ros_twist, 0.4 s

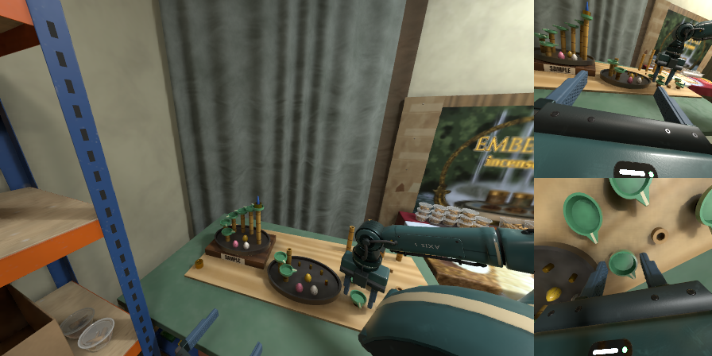R 246 -507 40, 0 0 -100, -98 -20 0, 54. L 344 -157 111, 33 -94 7, -94 -34 0, 110. Base. Head -38 18. Camera 103 -57 528, 75 -58 -31, -61 -79 0

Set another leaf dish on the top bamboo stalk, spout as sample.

right_twist: {linear: {x: 0.000, y: 0.000, z: -0.001}, angular: {x: 0.00, y: 0.00, z: 0.00}}
right_gripper: {position: 0.051}
left_twist: {linear: {x: 0.000, y: 0.000, z: 0.000}, angular: {x: 0.00, y: 0.00, z: 0.00}}
left_gripper: {position: 0.110}
cmd_vel: {linear: {x: 0.000, y: 0.000}, angular: {z: 0.000}}
head: {pan: 0.00, tilt: 0.00}
